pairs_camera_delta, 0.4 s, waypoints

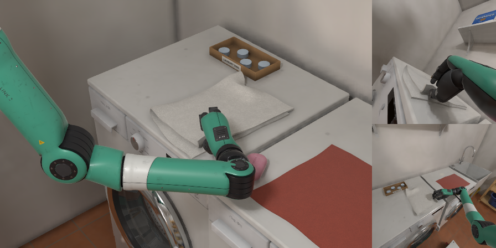R 59 27 1490, -7 11 99, -13 -99 10, 18, tips 21 40 153, 30 77 155, 6 78 154. Camera 962, -4 -80 -60

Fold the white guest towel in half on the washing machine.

position x=-1 y=+5 z=-2 rotation rx=+0.0 ry=+0.0 rz=+0.0 grip=-13 thumb thumb_x=+0 thumb_y=+5 thumb_z=+0 index index_x=+0 index_y=-10 index_z=+0 middle middle_x=+0 middle_y=-7 middle_z=+0
